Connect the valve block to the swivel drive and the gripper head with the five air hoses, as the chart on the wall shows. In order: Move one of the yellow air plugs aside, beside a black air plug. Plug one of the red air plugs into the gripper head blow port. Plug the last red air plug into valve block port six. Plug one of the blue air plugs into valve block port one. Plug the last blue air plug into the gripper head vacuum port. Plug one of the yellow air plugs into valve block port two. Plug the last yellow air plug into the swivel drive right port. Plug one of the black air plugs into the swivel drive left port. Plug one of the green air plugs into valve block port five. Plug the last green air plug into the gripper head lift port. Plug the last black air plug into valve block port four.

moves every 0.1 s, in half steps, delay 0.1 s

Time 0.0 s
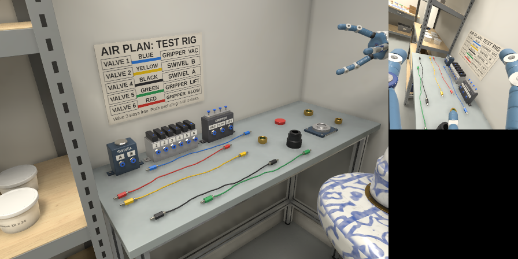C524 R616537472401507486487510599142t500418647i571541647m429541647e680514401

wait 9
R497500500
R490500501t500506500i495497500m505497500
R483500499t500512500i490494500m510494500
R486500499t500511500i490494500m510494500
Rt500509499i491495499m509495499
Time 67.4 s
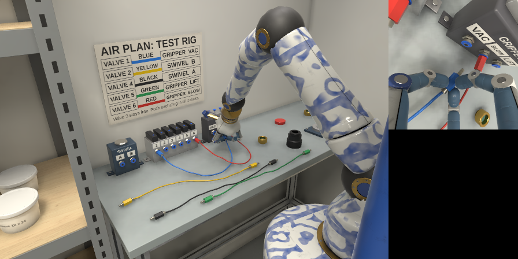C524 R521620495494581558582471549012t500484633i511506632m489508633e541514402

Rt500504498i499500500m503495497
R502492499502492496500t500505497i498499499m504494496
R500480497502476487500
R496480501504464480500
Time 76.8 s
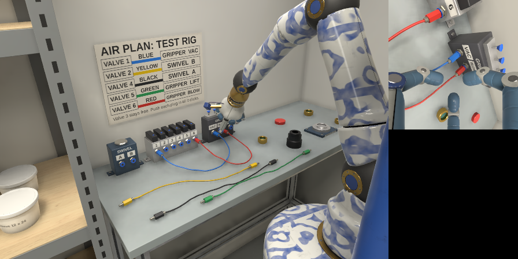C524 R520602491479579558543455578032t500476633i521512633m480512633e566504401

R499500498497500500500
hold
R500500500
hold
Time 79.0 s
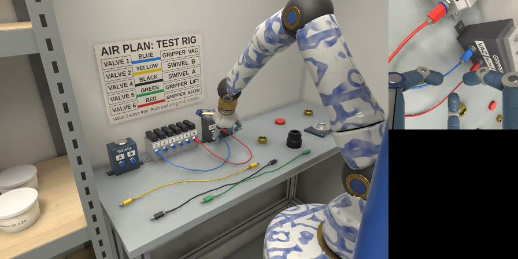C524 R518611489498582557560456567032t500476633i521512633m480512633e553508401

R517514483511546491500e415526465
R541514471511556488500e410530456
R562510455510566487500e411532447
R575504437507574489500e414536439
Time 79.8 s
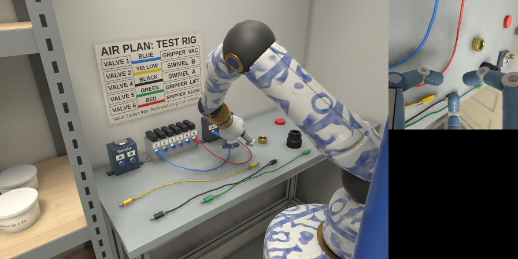C524 R536613471550574544584445497032t500476633i521512633m480512633e521519380

R490470435514548517500e459532424
R478470443514540520500e469530429
R470474452512532521500e477526438
R469478463510524521500e484520450
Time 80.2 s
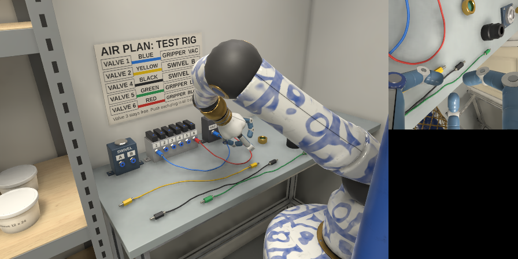C524 R535606457555577533582458462032t500476633i521512633m480512633e512525364

R474484472507516515500e490514464
R483490483503510510500e493510477
R494494492
R499498498
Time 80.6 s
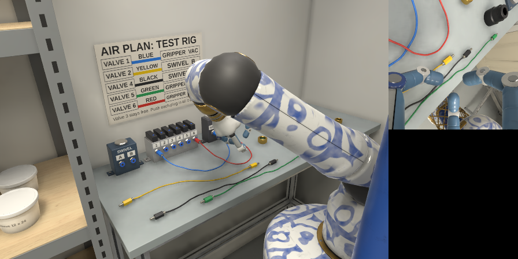C524 R530603451549581532581471449032t500476633i521512633m480512633e510528355

R500500500500500500500
hold
hold
R505514503
R511534507
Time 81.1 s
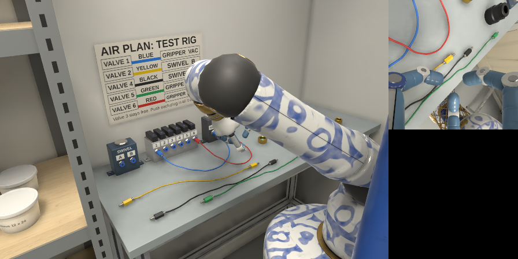C524 R529603451549581531581471449032t500476633i521512633m480512633e510528355

R516550510
R522556513
R523554515
R520548512
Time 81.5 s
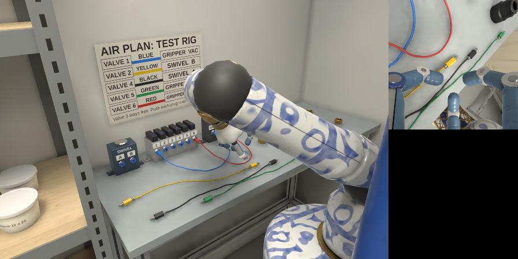C524 R533612453549581531581471449032t500476633i521512633m480512633e507532358

R514530507
R507512502
hold
hold
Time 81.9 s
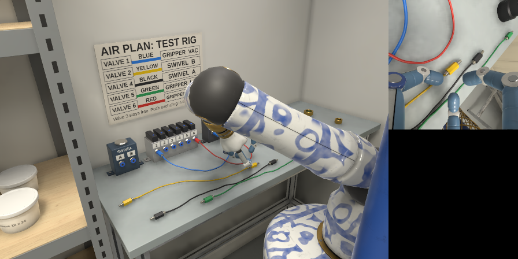C524 R536619455549581531581471449032t500476633i521512633m480512633e506534362

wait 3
R500498500
hold
hold
R503502500
R515516508
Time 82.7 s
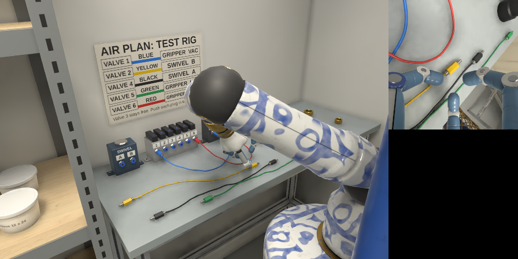C524 R536619455549581531581471449032t500476633i521512633m480512633e506534362

R527532516500498500500
R530540519
R523538515
R516532510
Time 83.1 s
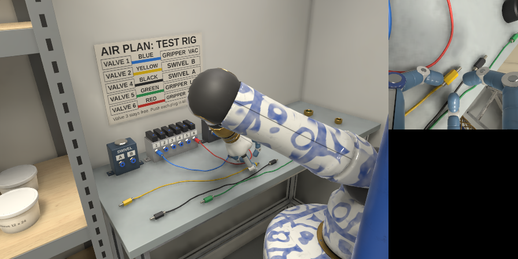C524 R541625458549581531581471449032t500476633i521512633m480512633e505536366

R511526507
R504514502
Rm499499500
Rt500500501
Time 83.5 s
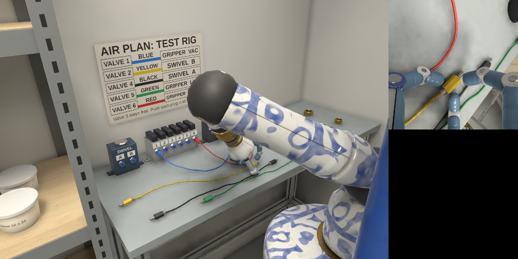C524 R542629459548582532582472450031t500477632i521512633m481513633e505537369

hold
Rt500502501i498499500m501497500
Rt500505500i493496500m506495500
Rt500505500i496498500m508494500
Rt500505500i496498500m503496500
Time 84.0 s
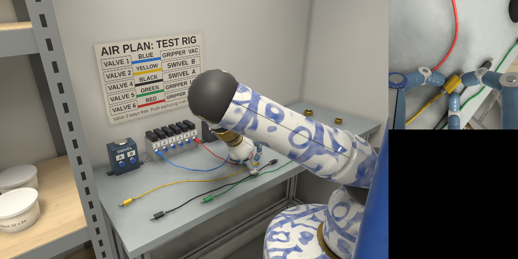C524 R542629459548582532582472450025t500479632i517510633m483511633e505537370

Rt500504500i495498500m503496500
hold
Rt500504500i497498500
Rt500501499i498498498m502498498
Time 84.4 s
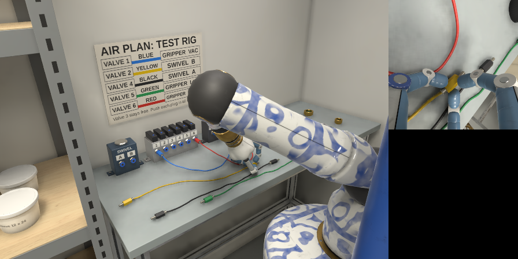C524 R542629459548582532582472450015t500483632i512508633m488508632e505537370

Rt500508495i489493491m511492492
Rt500514490i481489483m519488483
Rt500516489i481489483m520486481
Rt500515490i488494492m518487483
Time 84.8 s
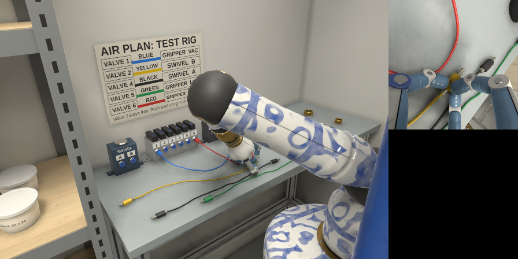C524 R542629459548582532582472450002t500485631i500500622m493510631e505537370

R506500500t500512494i500500505m511486489
R504494499t500509497i507504511m503487496
R502486499t500507497i508505511m500489498
R499476498t500506498i508506510m499489499
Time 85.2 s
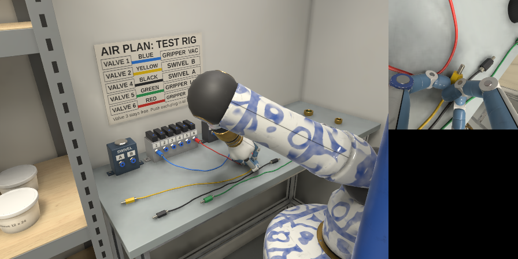C524 R542629459548582532581471450005t500487632i495496621m500512630e505537370

R495468497t500505498i508505509m498490499
R493462495i508505508m498491498
R492464494t500504498i507505507m498492497
R495478497i507504507m499492497
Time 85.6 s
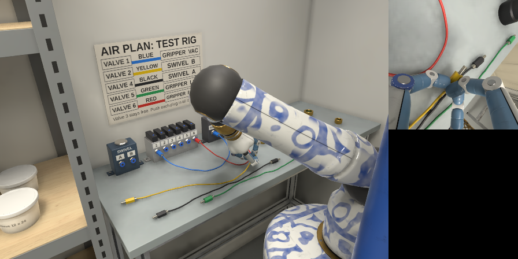C524 R541622458548581532582471450002t500487634i499499625m496511634e506534367

R497492500t500503498m500493497
Rt500503498m501494497
Ri505503505m501494497
R499494498498498501500t500503498i505503505
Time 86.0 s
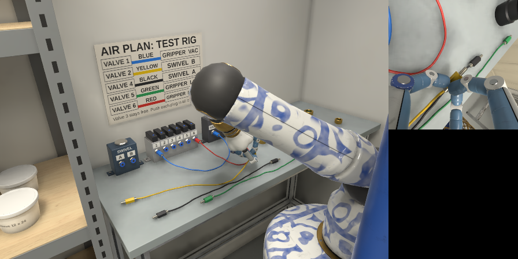C524 R541620458549581532581471450003t500486634i501501627m493510635e507533366

R490472501492494515500
R479446502485488531500m501494497
R471430503486478536500t500503498
R463424503492468531500i503502504
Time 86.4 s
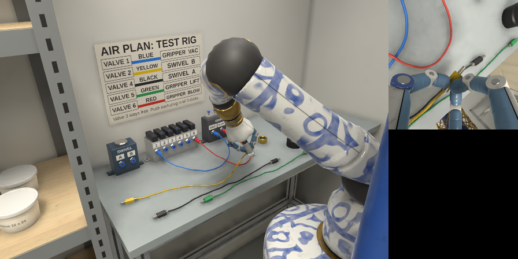C524 R537613458534589528588480457005t500486634i503502628m491510635e514524367

R449430501501458523500
R436440502508452519500
R428464501511452517500
R423486502510452515500
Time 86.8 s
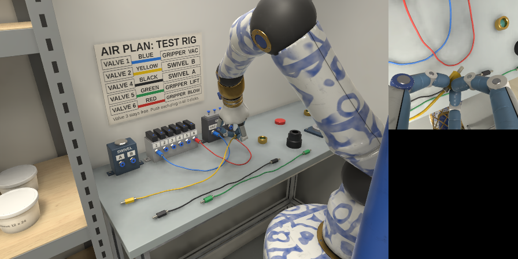C524 R525599458510593537599495486007t500485635i505503631m490509635e531507364

R420506505509452516500
R422518503507452520500
R425526501505450522500
R425526501505450522500
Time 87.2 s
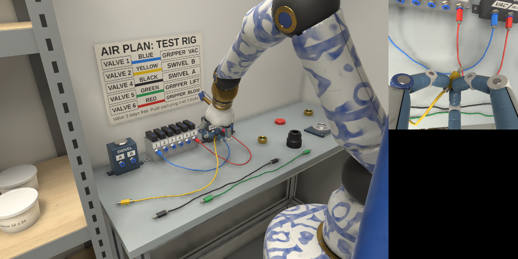C524 R507601459485590541597507521008t500485635i506503631m490509635e541502368

R420528502502450521500
R416530503500450521500
R410538508498450523500
R407544514497454524500
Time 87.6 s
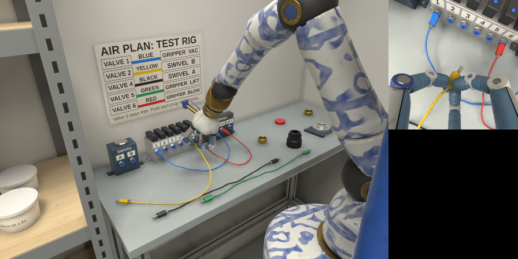C524 R490607459460586532582518554008t500485635i506504632m490509635e547502382

R413552524497464518500
R426556534496478511500
R448552534498490507500
R469542529
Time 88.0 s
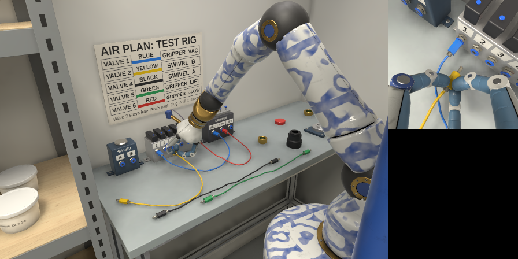C524 R472617464447582520566526570008t500485635i506504632m490509635e542511399

R489524518
hold
hold
hold
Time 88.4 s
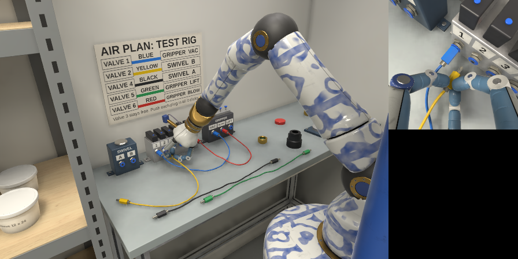C524 R470621467445581520566527571008t500485635i506504632m490509635e540517405

R501496504503502503500
R499492508507504505500
R501488510509504508500
R502488509508504506500
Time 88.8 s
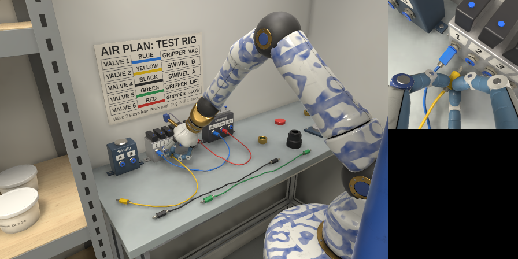C524 R470620468444579523566526570008t500485635i506504632m490509635e541516405

R502492506505504503500
hold
R501500502
hold
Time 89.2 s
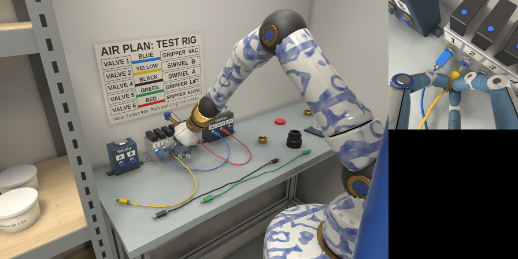C524 R470619469442577527567526570008t500485635i506504632m489509635e544515406

hold
hold
R497500500508498506500e519502516
R497500500515498511500
R503502503515498508500
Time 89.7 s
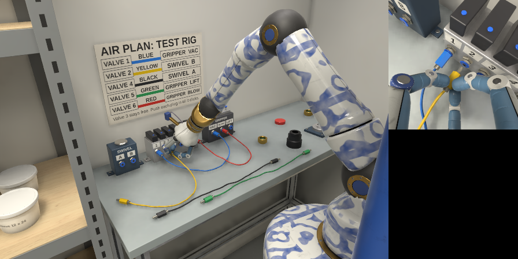C524 R469619469441575528566525571008t500485635i506504632m489509635e546515408

R501500504
R495498504
R495500507
R495500507
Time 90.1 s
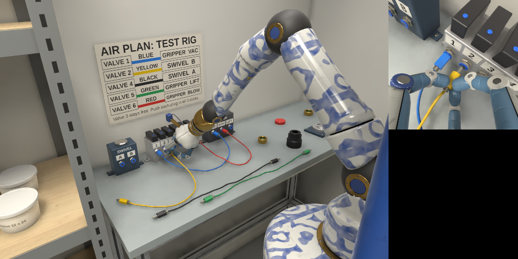C524 R469619470438571532565523573008t500485635i506504632m490509635e548516410

hold
hold
hold
R500500503503500503500t500502499m502498499
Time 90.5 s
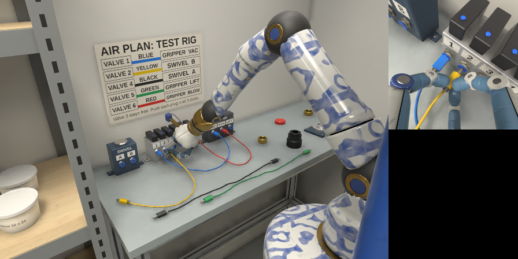C524 R469619471438571532565523573008t500485635i506504632m489509635e548516410

R500498503508502506500t500500501m501500500
R498500504511504507500t500499500i501501500m499500500
R498498507512508508500
R499498508511508507500
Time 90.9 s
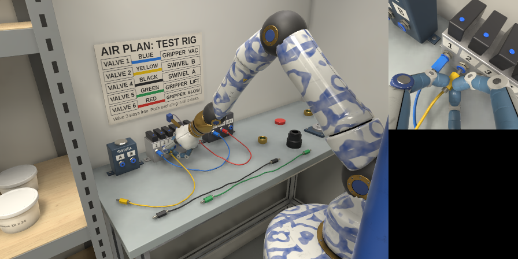C524 R468619471436568536565522573009t500485635i506504632m489509636e544516407

R498496507
R498498504503502500500
Rm500500499
hold
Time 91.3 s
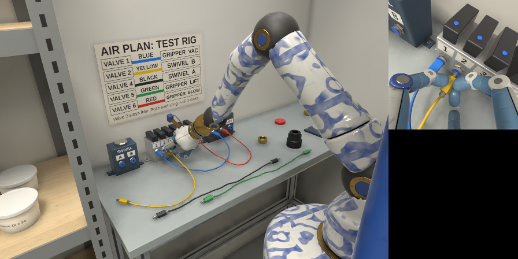C524 R468618473435564542567521572010t500484635i507505632m488509636e540516404

hold
Rm501500500
hold
R503500497
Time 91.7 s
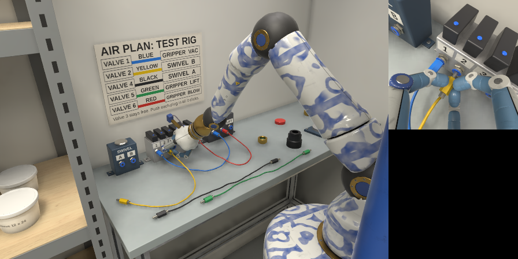C524 R468618473435564542567521572010t500484635i507505632m488509635e540516404

R507502489497500500500
R512502480497498497500
R513504476501492486500
R513506476508488472500
